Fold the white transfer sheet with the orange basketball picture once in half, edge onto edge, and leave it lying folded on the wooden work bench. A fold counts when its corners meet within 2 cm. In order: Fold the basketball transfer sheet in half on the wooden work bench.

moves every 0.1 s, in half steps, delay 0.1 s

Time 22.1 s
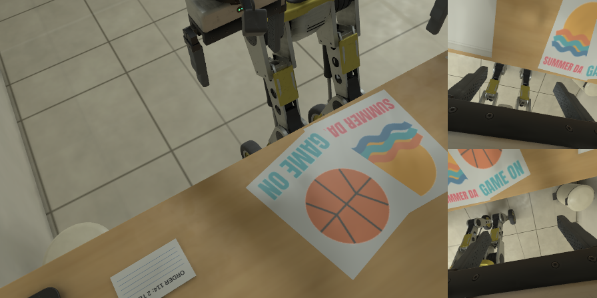C558 R497607353500600500412500452110e445567401 L590619383500600500412500452110e636558439

hold
R510510495500510500500
R525524488500526500500
R541542480499542502500
R554558474499558502500
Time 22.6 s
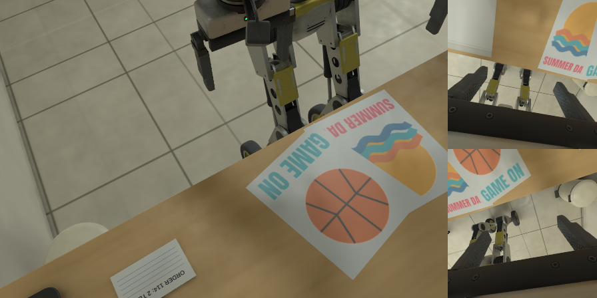C558 R500610351500600500407500463110e447565400 L590619383500600500412500452110e636558439

R556570473499566502500
R554578474500568500500
R548582477500570500500
R543586479500570500500
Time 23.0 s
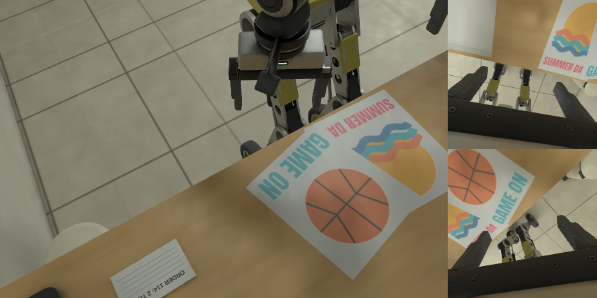C558 R512626345498600501401498511110e458558393 L590619383500600500412500452110e636558439

R536590483500570500500
R531592485500568500500
R523584489499560502500
R515568493497550501500e523524470
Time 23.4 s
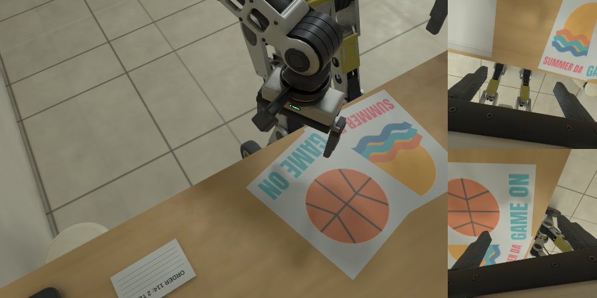C558 R519645342497600503418496557110e470557384 L590619383500600500412500452110e636558439

R508542496498532499500
hold
R501502498
R500500500500500500500
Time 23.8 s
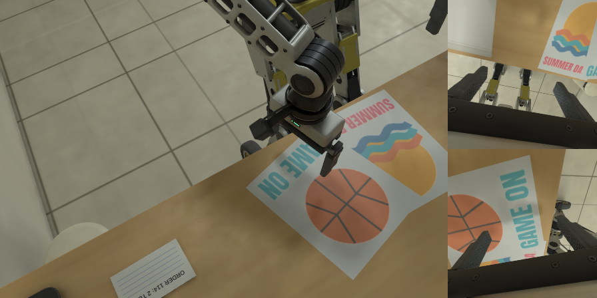C558 R520652341498600503431496572110e474561379 L590619383500600500412500452110e636558439

hold
R498520499
R499550497
R499560497
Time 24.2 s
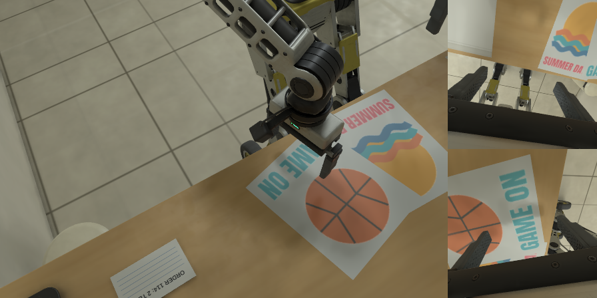C558 R520655341497600503431496572110e474561379 L590619383500600500412500452110e636558439

R499546497
R498526499
R500514500
R491510507500502500500
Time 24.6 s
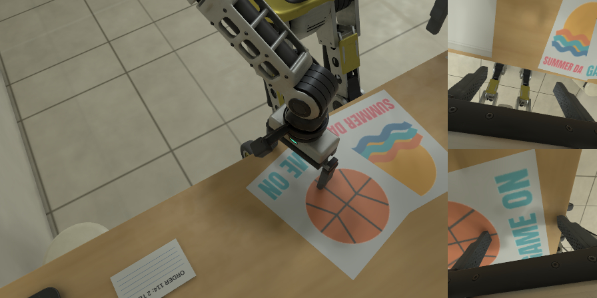C558 R520664340498600503431496572110e476565375 L590619383500600500412500452110e636558439

R477510517502508501500
R458508530501516503500
R440508543503522503500
R435506547503524503500
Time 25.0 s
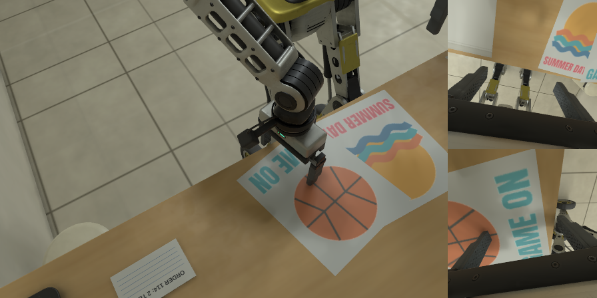C558 R515664344499600501436499577110e472564378 L590619383500600500412500452110e636558439

R432506548505524504500
R442506543505522504500
R453506537505518504500
R468506525505512504500
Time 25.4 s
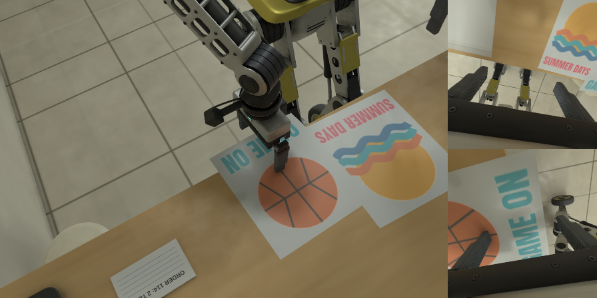C558 R503664353500600501450499586110e461563386 L590619383500600500412500452110e636558439

hold
hold
hold
R497504503489500494500
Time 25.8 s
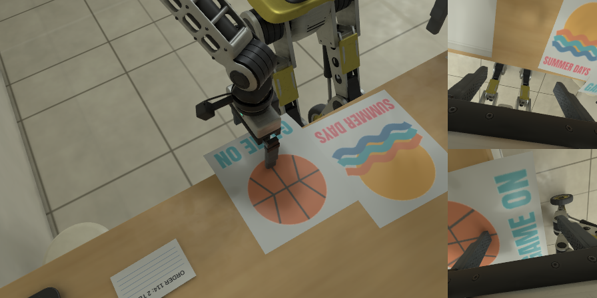C558 R501664355499600501452499588110e458562389 L590619383500600500412500452110e636558439

R500504500475500487500e481484529
R503506497468500482500
R501512496468500482500
R502516494466500482500
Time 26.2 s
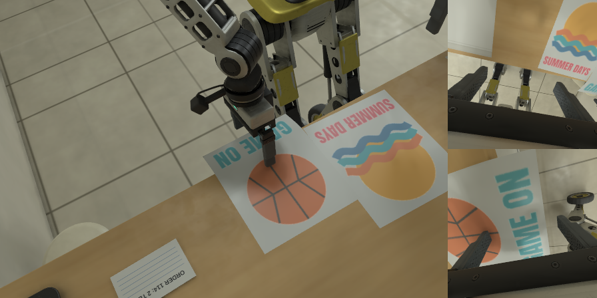C558 R501665354509598483453520586110e456560393 L590619383500600500412500452110e636558439

R505516493466500482500
R508516488467500480500
R510516482467500480500
R514510477464500481500
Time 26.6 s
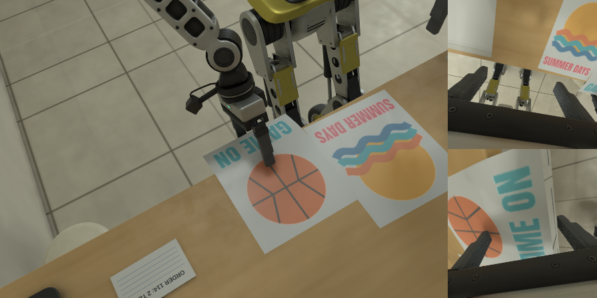C558 R502669352523589459458546578110e446567399 L590619383500600500412500452110e636558439

R516500474465500484500
R515484476478500490500
R512472479e493502508
R508458484e501482509
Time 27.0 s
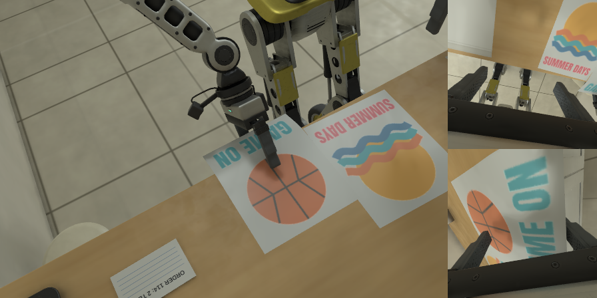C558 R505668347531576443464564567110e438580404 L590619383500600500412500452110e636558439

R507450486
R507444487
R507444486500500500460
R510452484
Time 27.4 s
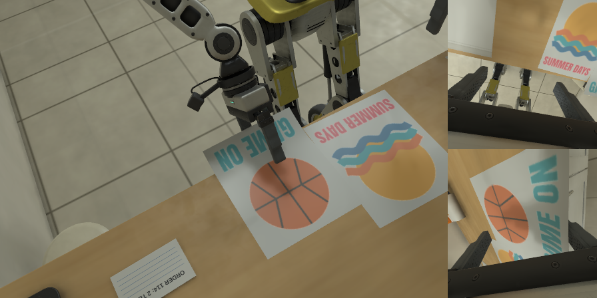C558 R506658345530577443464564567110e439574406 L590619383500600500412500452110e636558439

R509466486500498500460
R506474489500498500460
R503476492500500500460
R502478494500500500471
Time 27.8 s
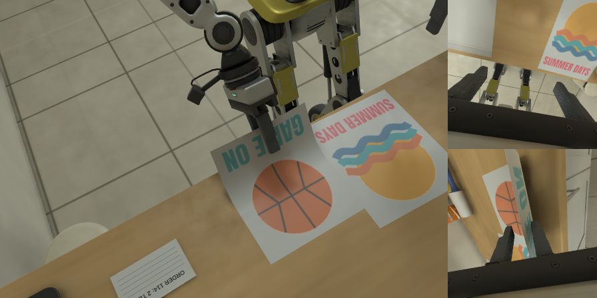C558 R508649342531577444463564567017e442567407 L590619383500600500412500452110e636558439

R501480496
R501480498e514472509
R500480500e514472509
R499488502e508482507
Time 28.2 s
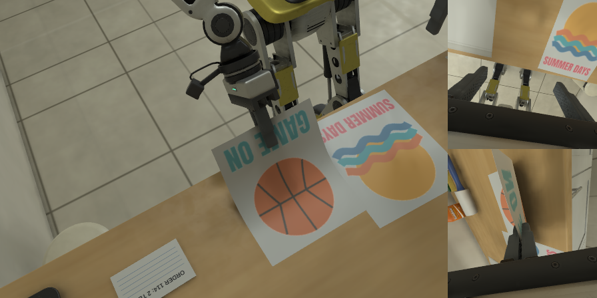C558 R508645341530577444463564567002e444562408 L590619383500600500412500452110e636558439

R500496500e501494503
hold
hold
R500496500
R497478501504500501500
